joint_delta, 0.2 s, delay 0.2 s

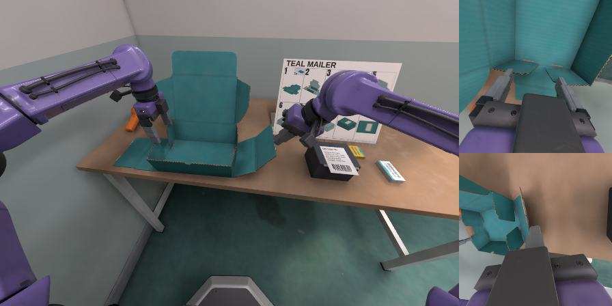R joints 131 57 72 111 -43 -80 86, 504 -149 116, 33 39 -86, -11 -89 -45, 0. L joints 131 38 59 78 -24 -111 -29, 569 245 102, 5 -1 -100, -99 12 -5, 90. Torso joints 506. Base. Head 1 45. Camera 130 0 425, 71 1 -70, 1 -100 0

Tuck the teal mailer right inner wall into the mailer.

R493351529409533544539500 L494499499498499502497501 B500500500 E500500
